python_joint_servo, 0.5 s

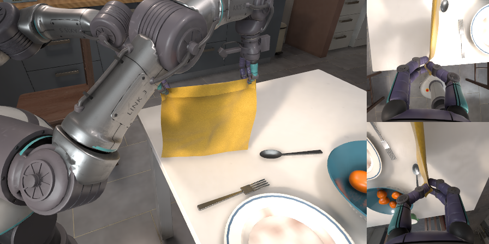R joints 140 21 -7 51 -14 -78 -53, 412 -362 960, 11 -10 -99, 82 57 4, 0, tips 0 -2 93, 8 5 95, -8 3 96. L joints 124 -19 89 66 105 68 -56, 298 -200 959, 33 -38 -86, -81 -59 -5, 0, tips 0 3 93, 8 -5 96, -8 -3 95. Torso joints 183. Camera -131 -426 1220, 75 32 -58, 38 -92 -2
right.servo_j([2.441, 0.359, -0.127, 0.883, -0.243, -1.368, -0.920])
right.gripper.move(0.000)
right.move_thumb(0.000, -0.002, 0.093)
right.move_index(0.008, 0.005, 0.095)
right.move_middle(-0.008, 0.003, 0.096)
left.servo_j([2.160, -0.326, 1.551, 1.158, 1.838, 1.187, -0.981])
left.gripper.move(0.000)
left.move_thumb(0.000, 0.003, 0.093)
left.move_index(0.008, -0.005, 0.096)
left.move_middle(-0.008, -0.003, 0.095)
torso.move(0.183)

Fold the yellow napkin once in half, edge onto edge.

right.servo_j([2.281, 0.238, -0.062, 0.842, -0.199, -1.109, -0.779])
right.move_thumb(0.000, 0.005, 0.089)
right.move_index(0.008, -0.003, 0.092)
right.move_middle(-0.008, -0.004, 0.092)
left.servo_j([2.009, -0.304, 1.475, 0.915, 1.863, 1.309, -1.298])
left.move_thumb(0.000, -0.004, 0.090)
left.move_index(0.008, 0.005, 0.092)
left.move_middle(-0.008, 0.003, 0.091)
